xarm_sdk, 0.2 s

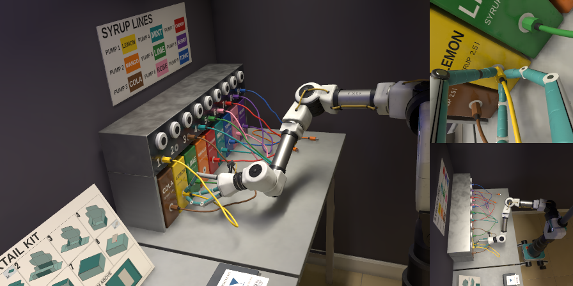R 775 17 938, 93 1 -36, -36 -1 -93, 10, tips 0 -14 196, 6 7 198, -7 7 198. Base. Camera 128 1101 1681, 40 -82 -41, -91 -39 -10
arm.set_servo_cartesian([775.5, 17.2, 938.2, -111.0, -0.2, -89.0])
arm.set_gripper_position(47)
arm.move_thumb(0.0, -14.2, 195.6)
arm.move_index(6.3, 6.6, 197.7)
arm.move_middle(-7.5, 7.3, 197.6)
base.move(0.0, 0.0, 0.0)

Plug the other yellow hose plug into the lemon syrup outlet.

arm.set_servo_cartesian([772.6, 18.0, 937.6, -111.1, -0.2, -89.1])
arm.set_gripper_position(236)
arm.move_thumb(0.0, 15.2, 183.2)
arm.move_index(-33.7, -19.8, 171.6)
arm.move_middle(32.6, -19.0, 172.4)
base.move(0.1, 0.1, 0.0)
